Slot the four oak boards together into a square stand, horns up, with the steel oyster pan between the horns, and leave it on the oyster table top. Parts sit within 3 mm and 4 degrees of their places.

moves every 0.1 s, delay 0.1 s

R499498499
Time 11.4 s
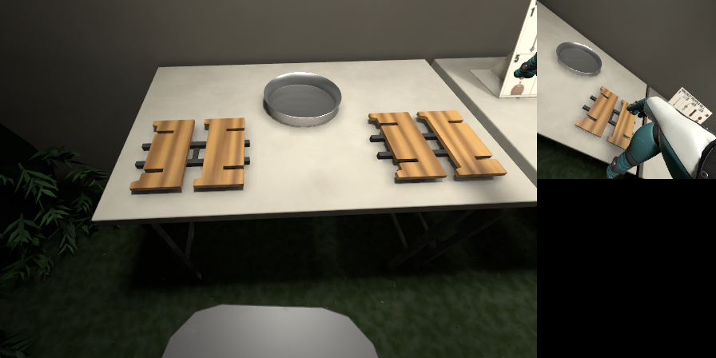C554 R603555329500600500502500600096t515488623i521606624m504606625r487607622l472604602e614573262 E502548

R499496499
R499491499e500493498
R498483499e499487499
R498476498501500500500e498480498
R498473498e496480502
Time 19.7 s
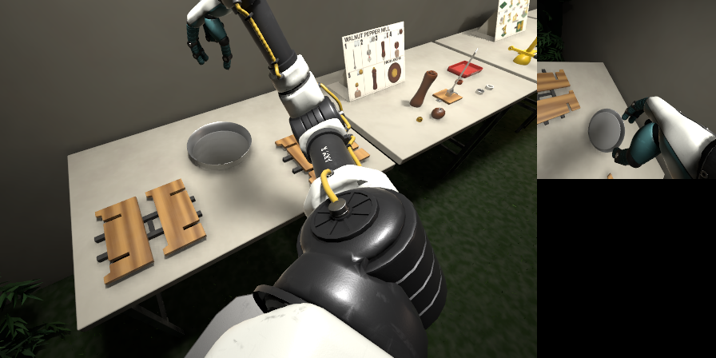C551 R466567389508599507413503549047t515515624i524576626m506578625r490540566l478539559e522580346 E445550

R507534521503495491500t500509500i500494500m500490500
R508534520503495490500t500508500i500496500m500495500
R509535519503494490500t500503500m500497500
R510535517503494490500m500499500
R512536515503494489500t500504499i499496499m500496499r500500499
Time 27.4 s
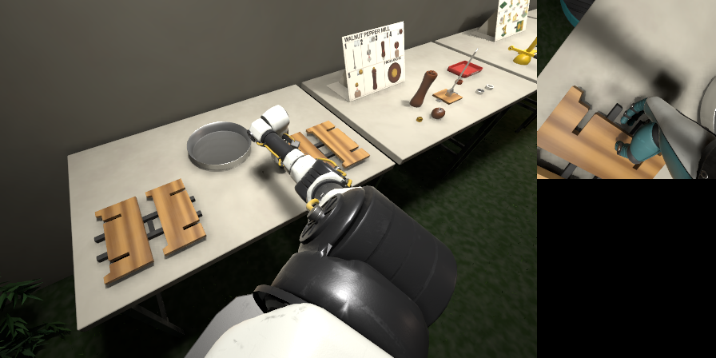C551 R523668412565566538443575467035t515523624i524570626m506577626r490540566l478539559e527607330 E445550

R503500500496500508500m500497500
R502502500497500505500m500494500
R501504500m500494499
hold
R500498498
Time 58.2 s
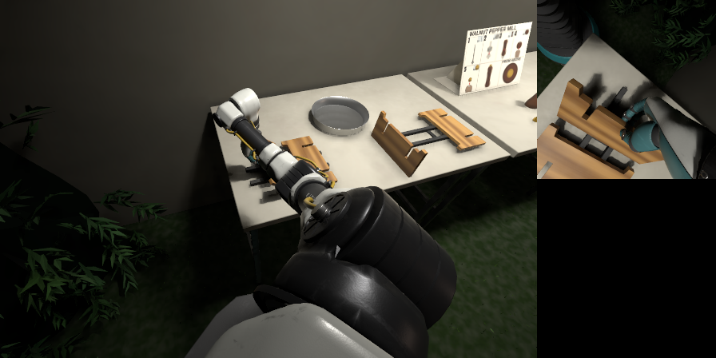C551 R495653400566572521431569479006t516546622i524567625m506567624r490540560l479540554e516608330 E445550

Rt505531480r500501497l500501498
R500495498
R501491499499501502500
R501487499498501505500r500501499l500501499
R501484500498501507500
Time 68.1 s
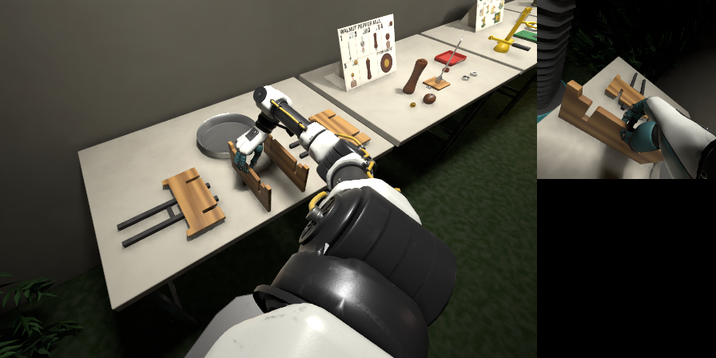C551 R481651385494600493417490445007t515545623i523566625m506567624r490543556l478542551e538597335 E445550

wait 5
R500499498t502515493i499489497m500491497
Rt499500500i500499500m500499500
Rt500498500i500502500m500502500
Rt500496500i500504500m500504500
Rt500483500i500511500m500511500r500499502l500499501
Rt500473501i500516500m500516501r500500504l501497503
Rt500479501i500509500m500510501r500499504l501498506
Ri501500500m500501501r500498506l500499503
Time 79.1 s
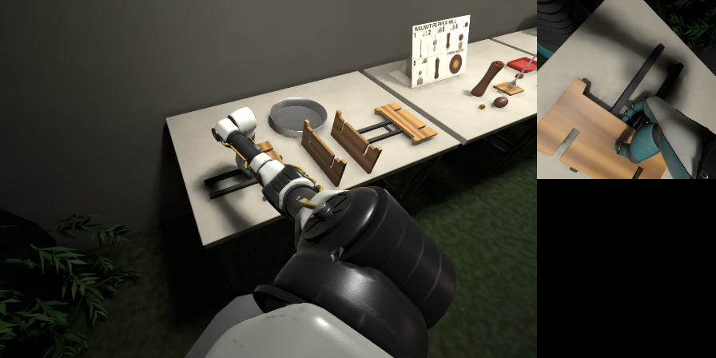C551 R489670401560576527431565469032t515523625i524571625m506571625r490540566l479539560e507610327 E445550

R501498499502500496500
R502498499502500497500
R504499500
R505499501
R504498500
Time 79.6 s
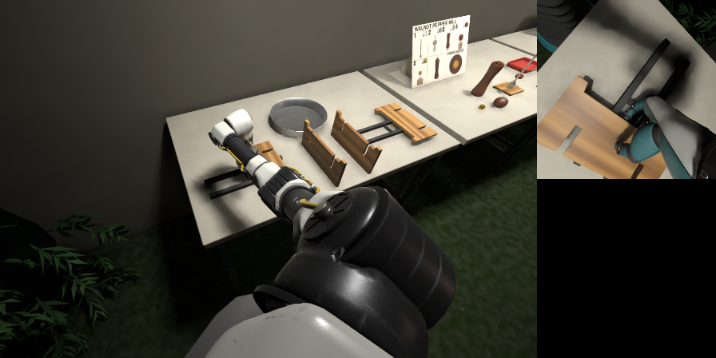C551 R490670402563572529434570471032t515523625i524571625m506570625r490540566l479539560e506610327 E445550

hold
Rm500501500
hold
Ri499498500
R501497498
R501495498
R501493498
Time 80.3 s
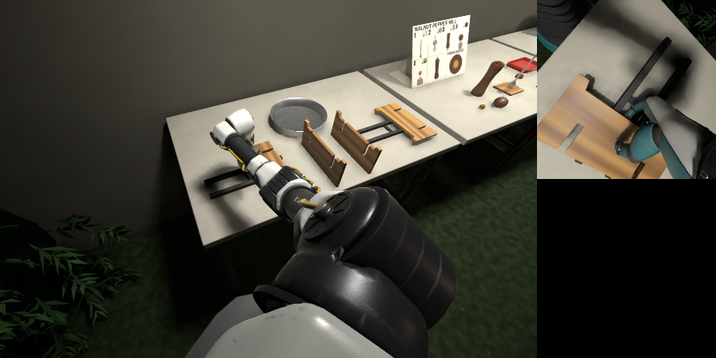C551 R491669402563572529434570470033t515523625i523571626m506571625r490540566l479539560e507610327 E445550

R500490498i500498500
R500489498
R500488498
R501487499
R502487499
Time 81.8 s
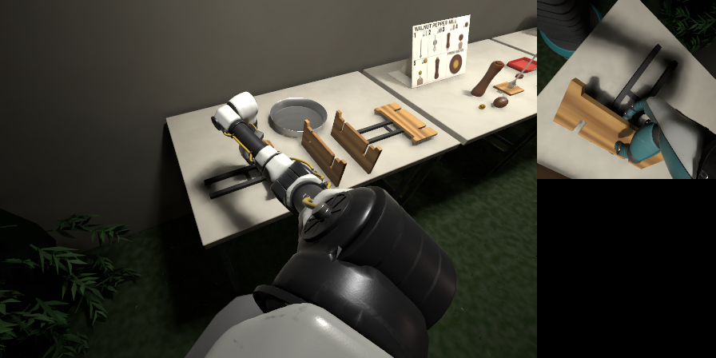C551 R495655403563572529434570471033t515523625i524570625m506571625r490540566l479539560e514608329 E445550

R505492501i500499500
R504493500
hold
Ri500499500
hold
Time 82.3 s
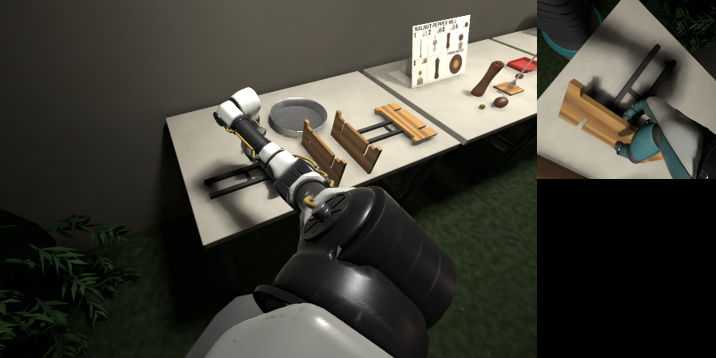C551 R496653403563572529434570471033t515523625i524571625m506571625r490540566l479539560e515607330 E445550

hold
Rt500506500i500501500m500495500
hold
Rm501500500
Rt500505500m500502500
Rt500504500
Rt500504500
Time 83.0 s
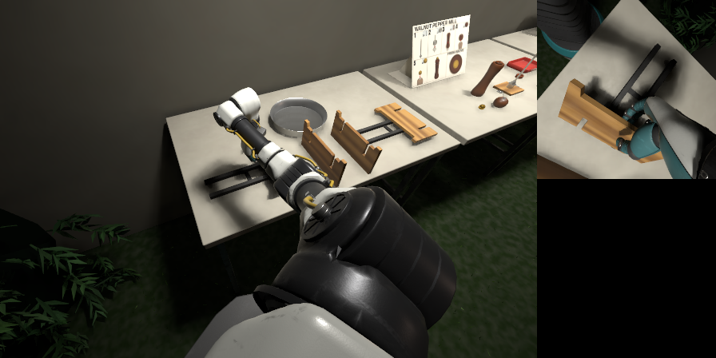C551 R496653403563572529434570470026t516531625i524572625m506572626r490540566l479539560e515607330 E445550

Rt499505500
hold
Rt500504500
Rt500505500
hold
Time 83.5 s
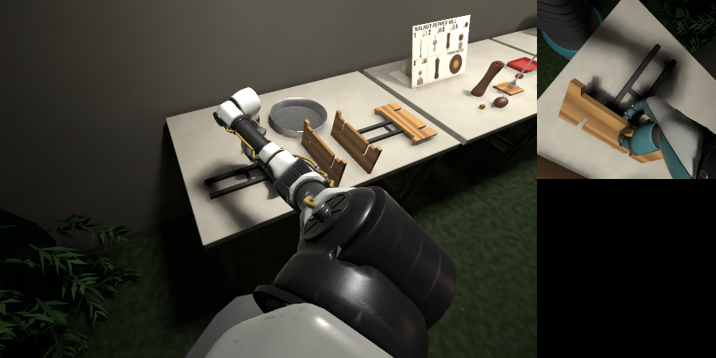C551 R496653403563572529434570470020t515537625i524572625m506572626r490540566l479539560e515607330 E445550

Rt500505500
Rt500501499m500498499
Rt501510496i499494499m500493498r500500499l500500499
Rt503523489i499487497m500487495r500500497l500500497
Rt505533480i498481494m499481492l501500497
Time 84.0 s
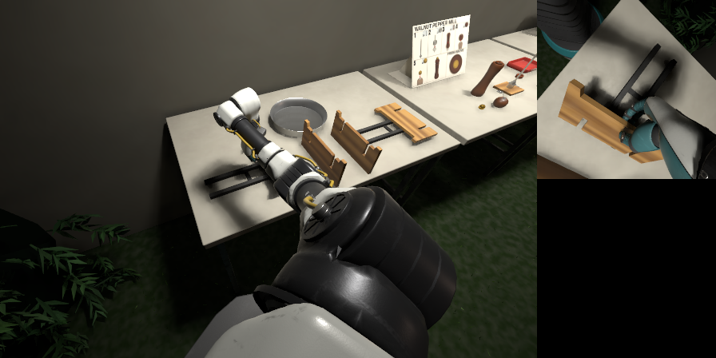C551 R496653403563572529434570470008t516546622i523568625m506569625r490540565l478539559e515607330 E445550

Rt505532479i498482494m499481492r500500497
Rt505531480i498482494m499481492r500500497l501501498
Rt505530481i498481494l500500498
Rr500500497l500500498
Rl500500498
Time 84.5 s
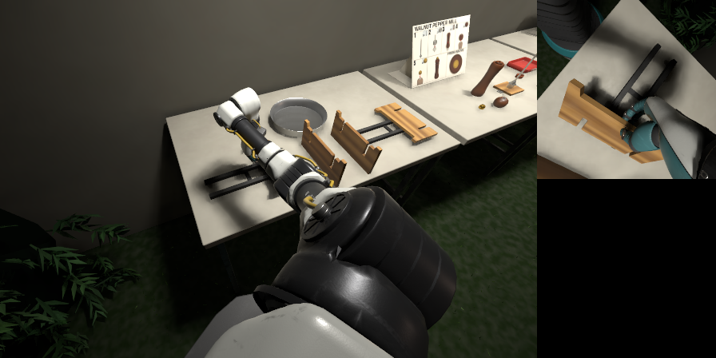C551 R496653403563572529434569470006t516548622i524568625m507568624r490540561l479540555e515607330 E445550

Rr500501497l500501498
hold
R500496499500500500500r500501498l500501498
R500493499499500502500
R500489499498501504500
R500485500497502506500r500501499l500501499
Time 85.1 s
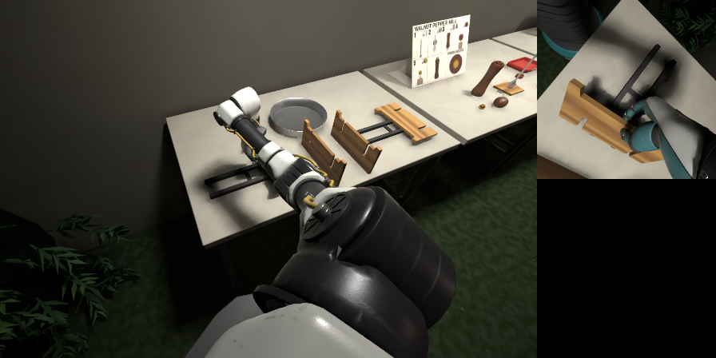C551 R496652403562573528433568470006t516547622i524568625m507568624r490541557l478541552e516606331 E445550

R498483500496502507500
R495481502496503509500
R491482503496504511500r499501499
R489483504496506511500
R487486505496506511500
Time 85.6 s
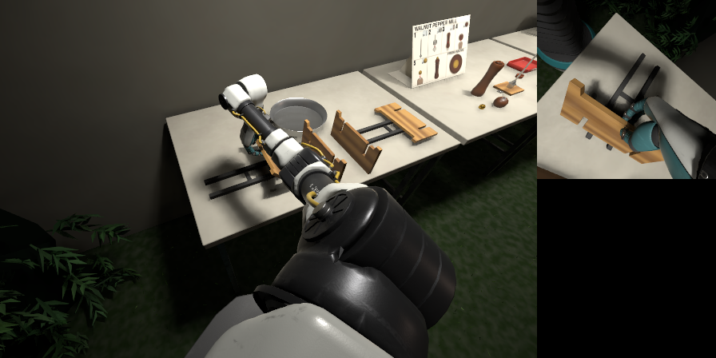C551 R493646405552583520423556469006t516547622i524568625m507568624r490542556l478542551e518601335 E445550

R485487506496507511500
R483487506497507511500
R482487505497508511500
R483488504497508510500
R485488503497508510500
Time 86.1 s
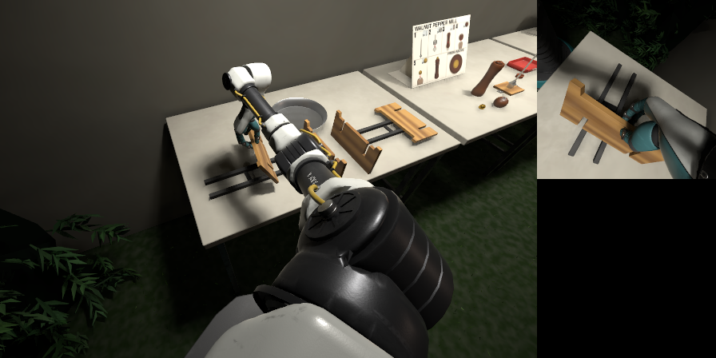C551 R484641408538592508411538477006t516547622i524568625m507568624r489543556l478542551e514594339 E445550

R486488502498508509500
R488488501498508509500
R489489500498509509500
R490490500499509509500
R490490500500510509500
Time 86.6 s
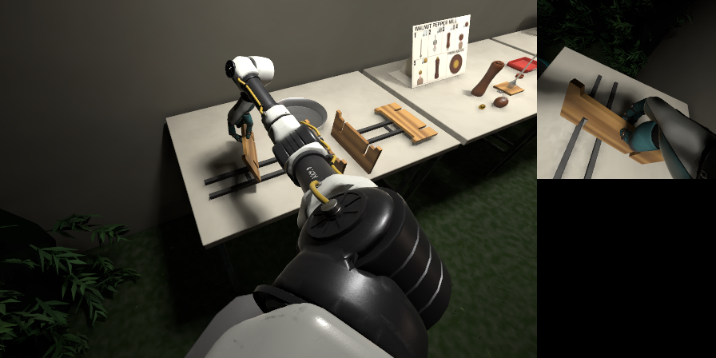C551 R477637409523597500403523489006t516547622i524568625m507568624r489543556l478542551e515592340 E445550

R490490499500510509500
R490489499500511509500
R491489499501511508500
R490489499501511508500
R489488498501511507500
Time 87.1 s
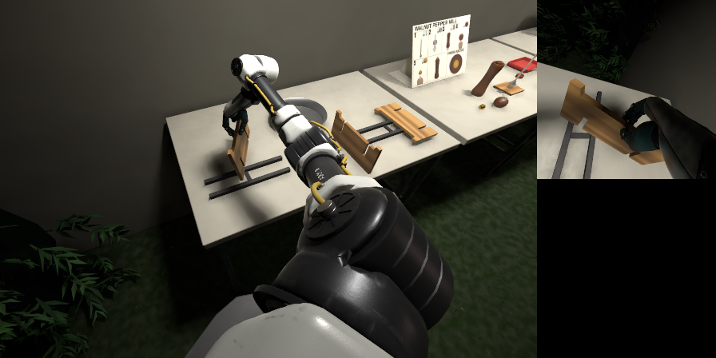C551 R471633410508600497401508508006t516547622i524568625m507568624r489543556l478542551e523593339 E445550

R487488498501512507500
R486489498501512506500
R485488498501512505500
R483487498501511503500t503530481
R481486497501511503500
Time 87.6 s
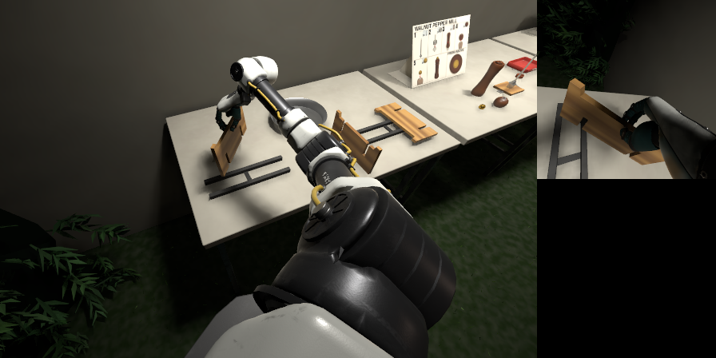C551 R464629410499600498403499526006t516547622i524568625m507568624r489543556l478542551e526596338 E445550

R479485496501512503500
R478484495502513503500
R477483495502513503500
R476482495502512503500
R474481496501512503500
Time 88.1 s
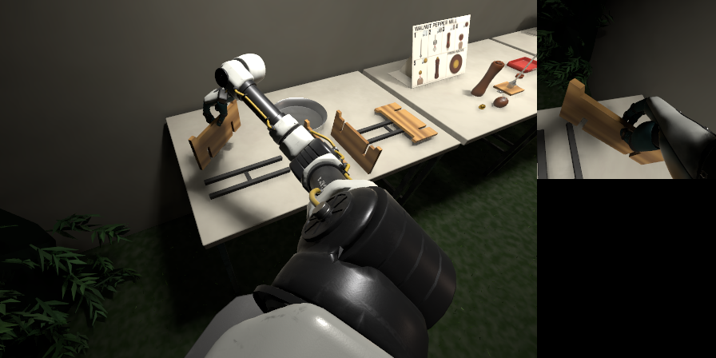C551 R453623409494600501411494545006t516547622i524568625m507568624r489543556l478542551e521600336 E445550

R474482496501513502500
R474482495502512502500
R476484494502511502500
R481487495502509501500
R487490497501507501500
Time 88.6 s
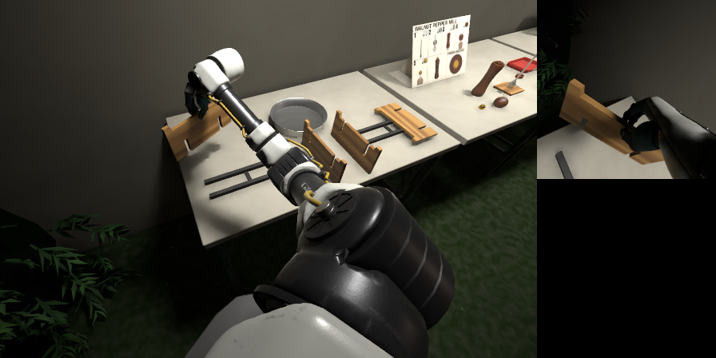C551 R441615407490599504422490562006t516547622i524568625m507568624r489543556l478542551e508603333 E445550

R493493497
hold
hold
hold
hold
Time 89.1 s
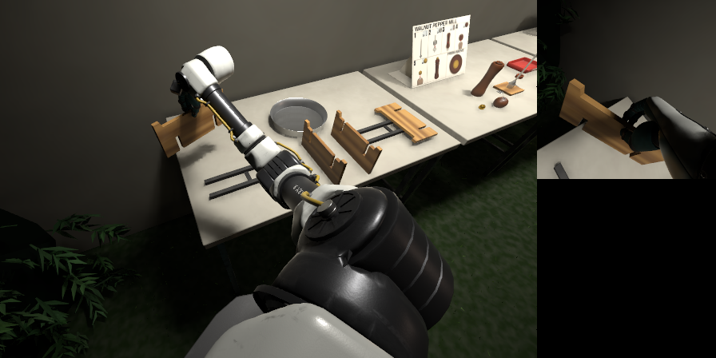C551 R438614407490599505425489565006t516547622i524568625m507568624r489543556l478542551e505603332 E445550

hold
B499496495
B497489486
R502498500500500500500 B495481475
B493474465
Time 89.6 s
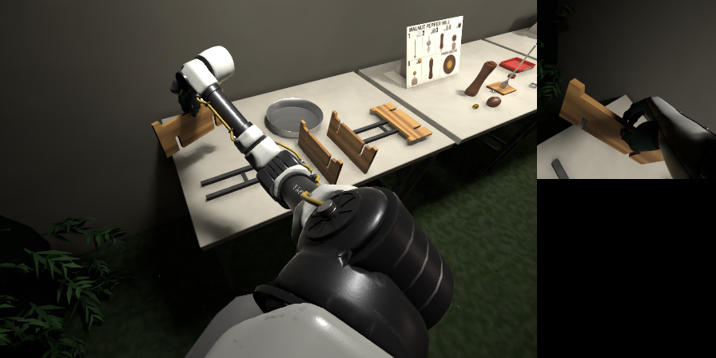C551 R439614408491599506425489565006t516547622i524568625m507568624r489543556l478542551e508603334 E445550

B491468456
Rt504529482 B489462449
B488459445
B487458443
B487458442
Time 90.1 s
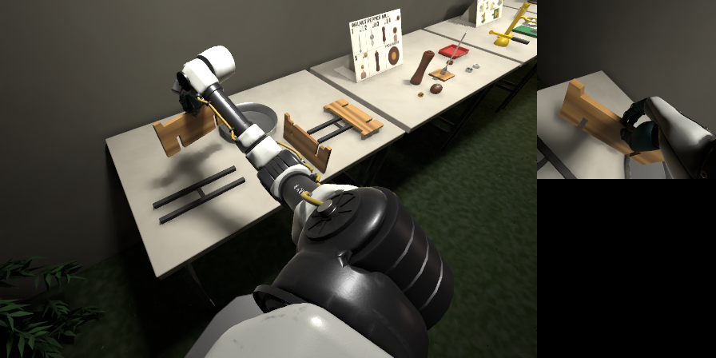C551 R439614407490599505425489565006t516547622i524568625m507568624r489543556l478542551e506603332 E445550

B488459444
B489461447
B490466454
B492471462
B494478470
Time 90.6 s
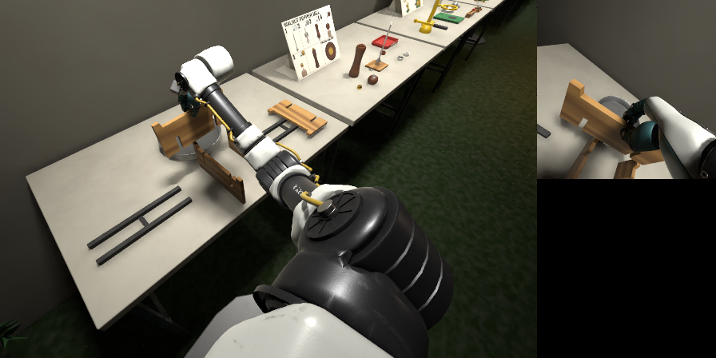C551 R438614407490599505425489565006t516547622i524568625m507568624r489543556l478542551e502603330 E445550

B496486481
B498494492
hold
hold
hold
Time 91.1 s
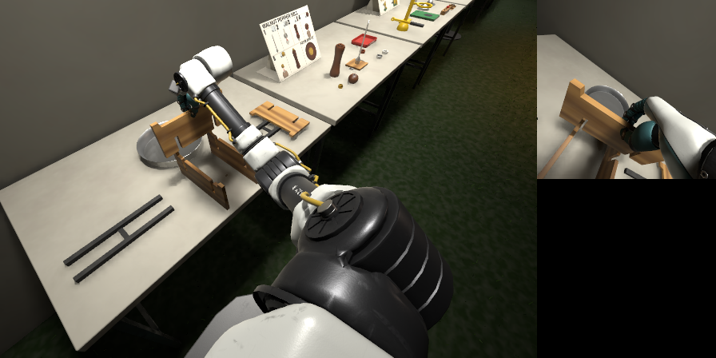C551 R438614407490599505425489565006t516547622i524568625m507568624r489543556l478542551e505603332 E445550

hold
hold
hold
hold
hold
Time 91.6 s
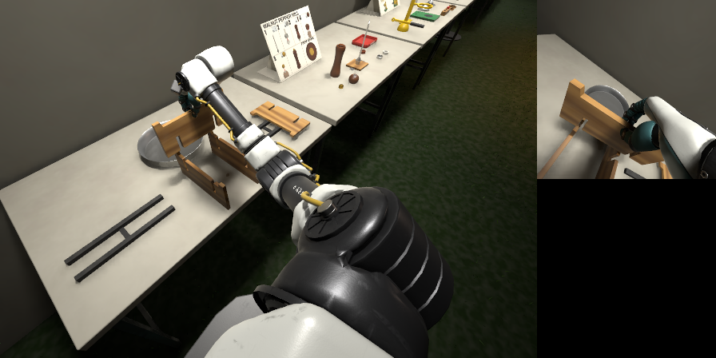C551 R438614407490599505425489565006t516547622i524568625m507568624r489543556l478542551e505603332 E445550

R500500497
R501504496
R502507495500499500500
R502506495
R502506496
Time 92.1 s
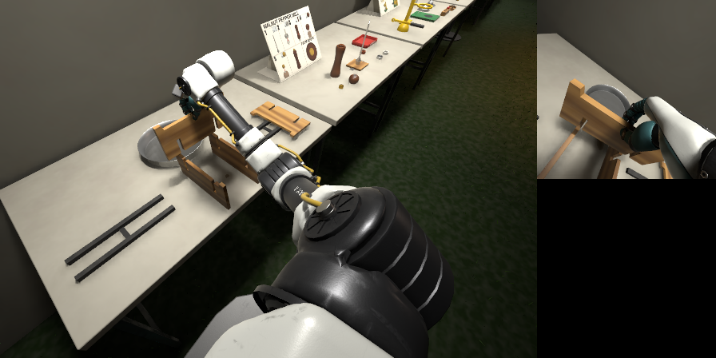C551 R439617406490599505425489565006t516547622i524568625m507568624r489543556l478542551e507605331 E445550

R501506497
R500506498
R500506498
R500506498499500500500
R501506498
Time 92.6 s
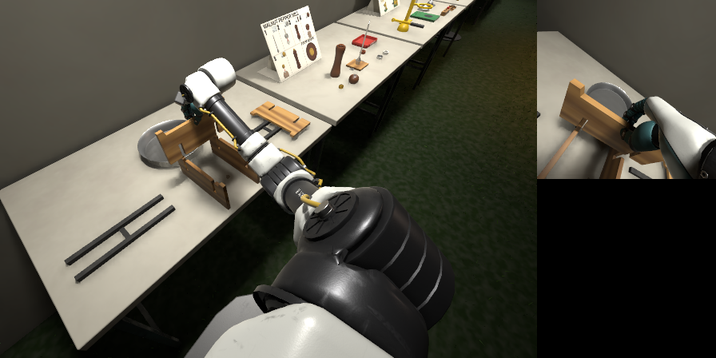C551 R439621406490599505425490565006t516547622i524568625m507568624r489543556l478542551e508606330 E445550

hold
hold
R500497499
hold
hold
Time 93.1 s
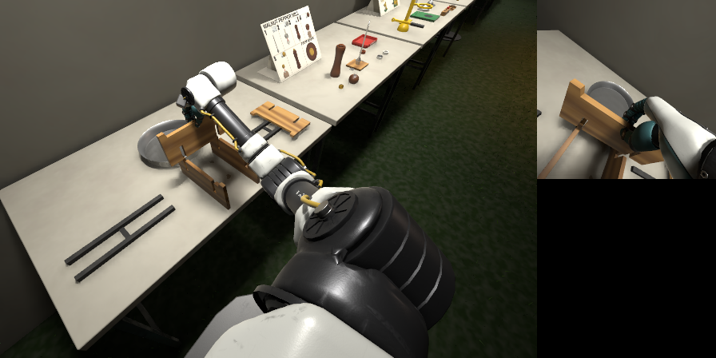C551 R439623406490599504425490565006t516547622i524568625m507568624r489543556l478542551e508606330 E445550

Rt503528483i497481493
R500499498501500501500
R500500498
R501501498
R500500498
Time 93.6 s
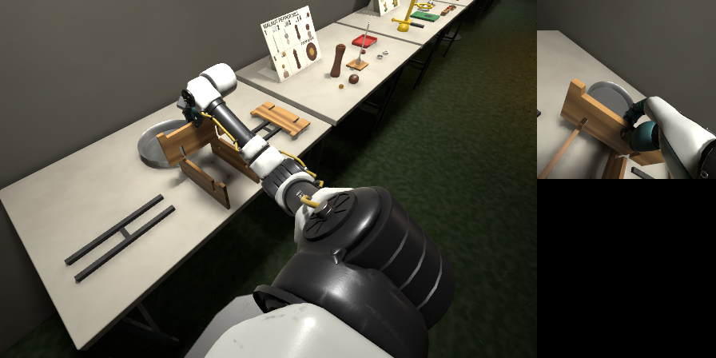C551 R439624406490599505425489565006t516547622i523568624m507567624r489543556l478542551e508607330 E445550

R500501498
R500501498
R501501498
R501501498
R501501498
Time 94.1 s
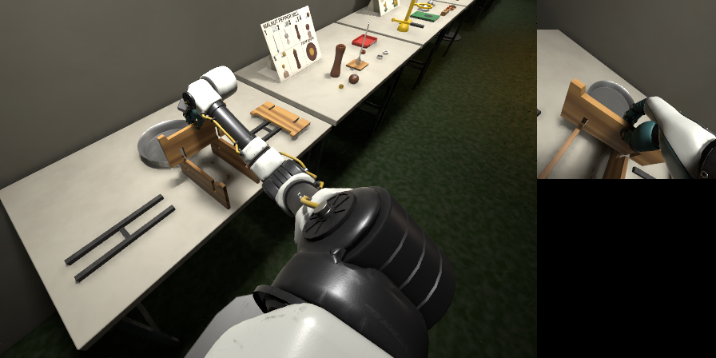C551 R439626406489599505425489565006t516547622i523568624m507567624r489543556l478542551e509608329 E445550

R500501498
R500501498
R500500499
R500500499
R500501498
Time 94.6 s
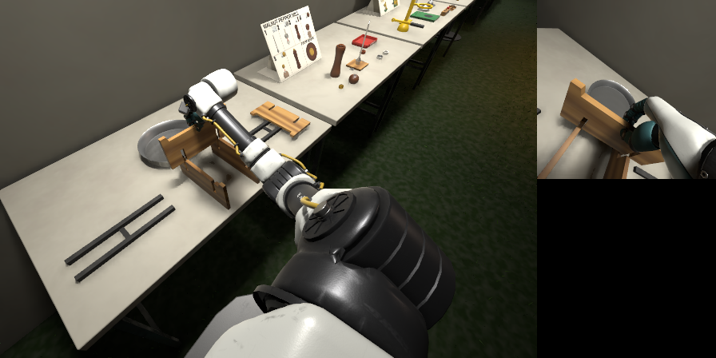C551 R439627406490599505425489565006t516547622i523567624m507567624r489543556l478542551e509608329 E445550

R500501498
R500501498
R500501498
hold
R500499498
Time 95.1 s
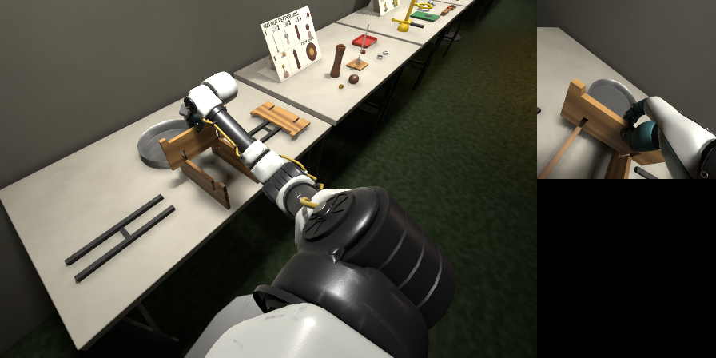C551 R439629406490599505425489565006t516547622i523567624m507567624r489543556l478542551e509609328 E445550

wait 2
R501498498500499500500
R501500499
R501502499500499499500
R500503499
R500503498
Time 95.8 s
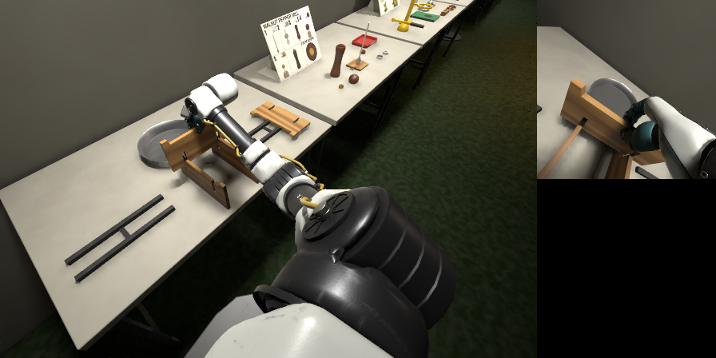C551 R439630406490599504424490564006t516547622i523567624m507567624r489543556l478542551e508609328 E445550

R500503498500499500500
R500503498
R500503498
R500503498
R500503499
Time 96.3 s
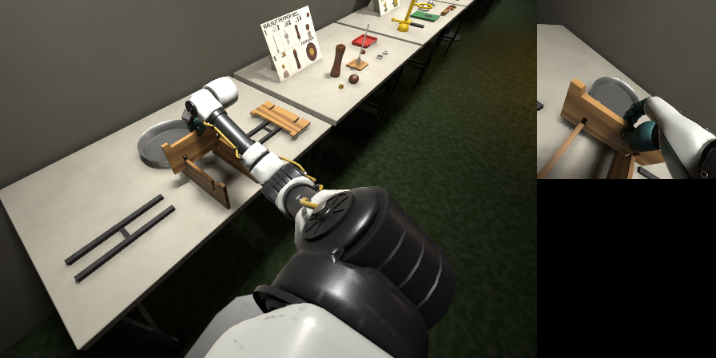C551 R439633406490599504423490563006t516547622i523567624m507567624r489543556l478542551e508609327 E445550

R500503499
R501503499
R501504498
R501504498
R501504498
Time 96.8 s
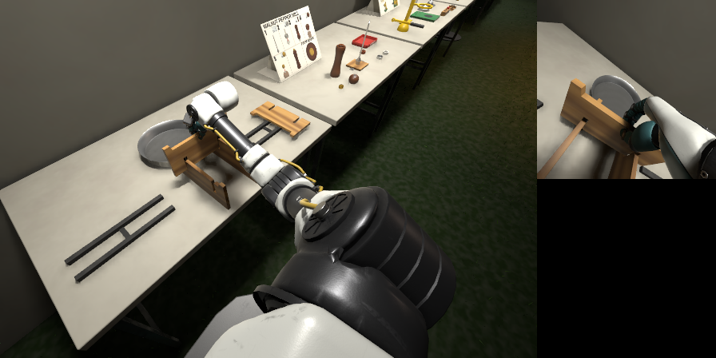C551 R439636406490599504423490563006t516547622i523567624m507567624r489543556l478542551e509610327 E445550

R501504498
R500504498
R500503498
R500503498
R500503498
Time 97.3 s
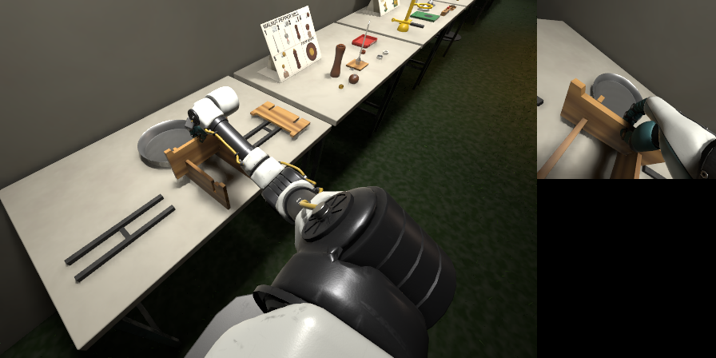C551 R439640406490599504423490563006t516547622i523567624m507567624r489543556l478542551e509611326 E445550

R500503498
R500503498t502528484i499481493
R500503498
R500503499
R500503499
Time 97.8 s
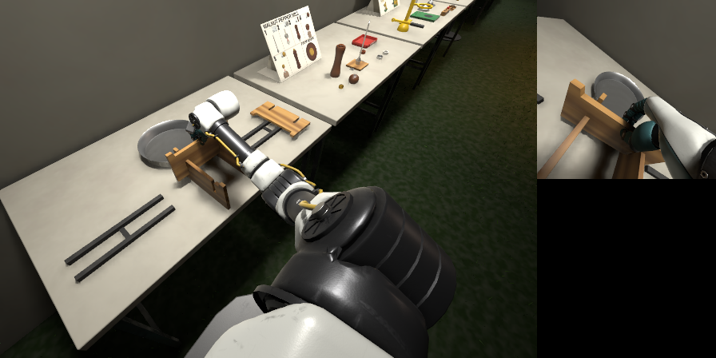C551 R439642406490599504423490563006t515546622i524567624m507567624r489543556l478542551e508611325 E445550

R500503498
R501504498
R501504499
R501504499
R500504498t503529482
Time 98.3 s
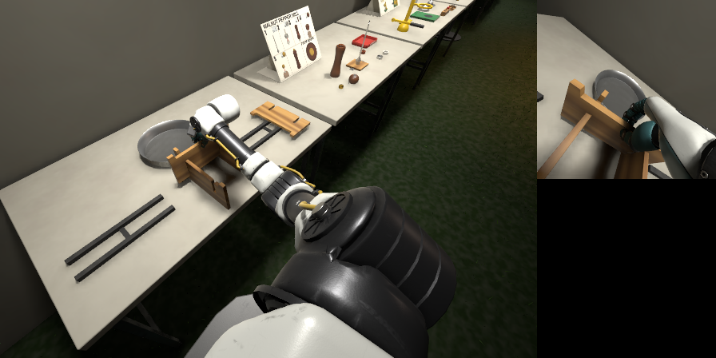C551 R439646406490599504423490563006t515546622i524567624m507567624r489543556l478542551e508612325 E445550

R500504498
R500503498
R500503498
R501503498
R501503498
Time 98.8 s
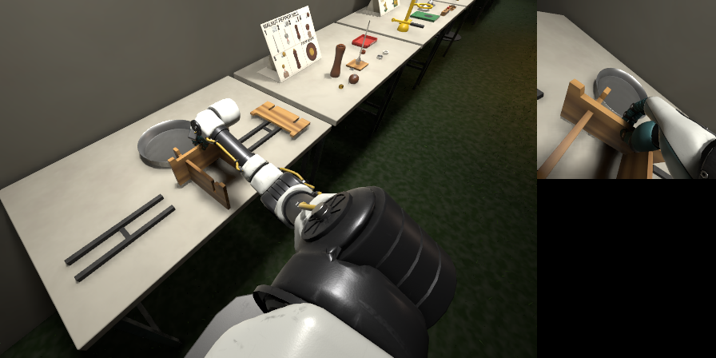C551 R439649406490599504423490563006t516546622i524567624m507567624r489543556l478542551e508613324 E445550

R501502498
R500501498
R500500498
R500500498
R501500498
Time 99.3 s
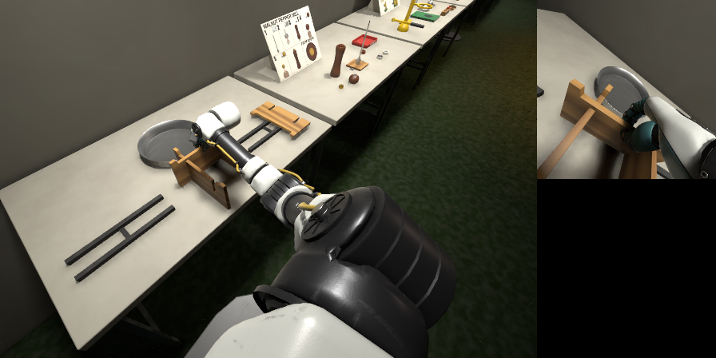C551 R439651406490599504423490563006t515546622i524567624m507567624r489543556l478542551e508613324 E445550

R501500498
R501500498
R500500498
R500501498
hold
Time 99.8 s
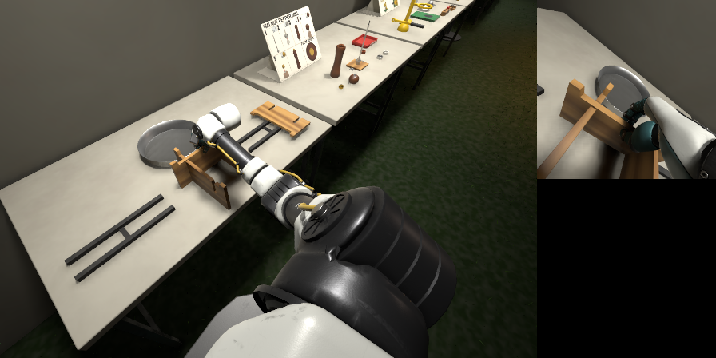C551 R439652406490599504423490563006t515546622i524567624m507567624r489543556l478542551e508613323 E445550

hold
R500497499
hold
hold
hold
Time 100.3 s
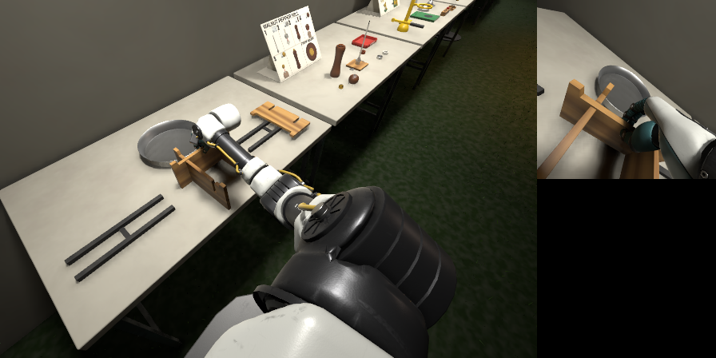C551 R439652406490599504423490563006t515546622i524567624m507567624r489543556l478542551e507613324 E445550

R500498498t503525486i498485495m499485494
Rt501511495i499494498m499493497
Rt500499500i500501500m500501500
Rt500497500i500503500m500503500
Rt500496500i500504500m500504500
Rt500476501i500515500m500514500r500500503l501498502
Rt500474502i500513501m500512501r500499504l500499503
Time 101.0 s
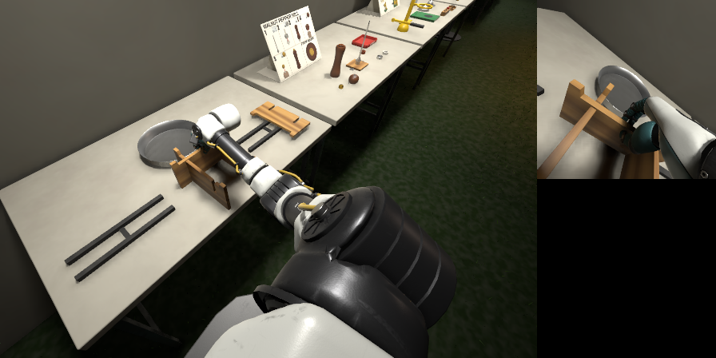C551 R439652406490599504423490563014t515542622i524571624m506571624r489543556l478542551e507613324 E445550

R501498499t500480502i500506501m500505501r500498507l501498505
Ri500497500m500497500l500499503
Ri500494500r500501503
Rt500499500r500500502l500500502
Rm500499500r500500502
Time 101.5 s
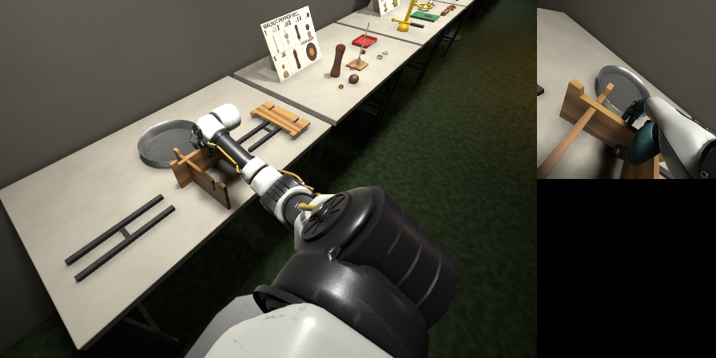C551 R439652406490599504423490563044t515518625i524577625m506577625r490541563l478540556e508613324 E445550

hold
Rr500500501l500500502
Rr500499501
Rl501500501
hold
R499495499l501499501
R498491501
R497486502
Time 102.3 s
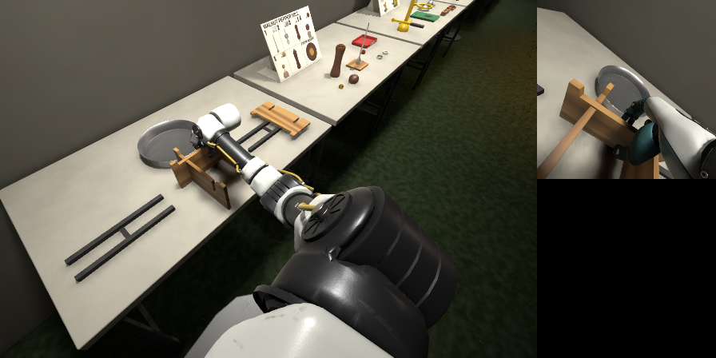C551 R439651406490599504423490563044t515517625i524576625m506576625r490540566l479539559e507613324 E445550

R497482501
R498477500
R499474500
R500474499
R500475499
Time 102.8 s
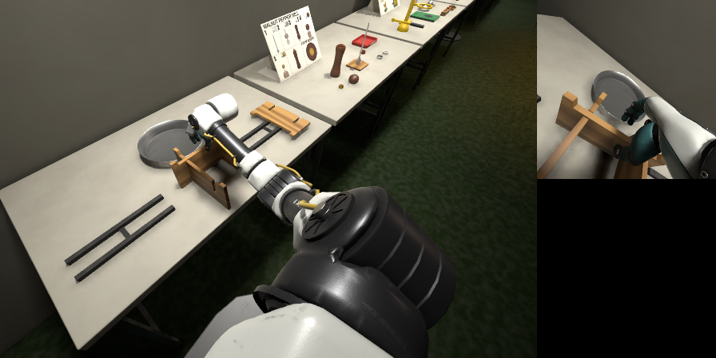C551 R438642407490599504423490563044t515517625i524576625m506576625r490540566l479539560e506610326 E445550

R500477498
R500480498
R500484498
R500488499
hold
